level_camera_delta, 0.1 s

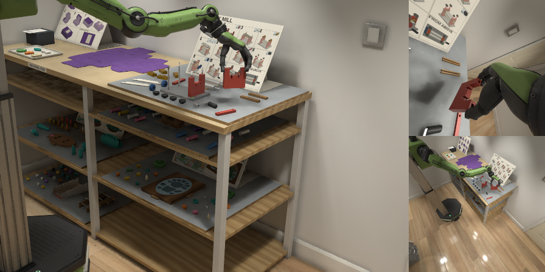R 131 494 1884, 6 93 -35, 97 3 23, 77, tips 15 1 125, 21 97 125, 5 89 125, -12 89 122. Base. Camera 652, 1 38 92, 100 -3 0

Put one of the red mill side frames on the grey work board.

R503548500503497499486t501507500i499490501m500502500r500500500 B500500500
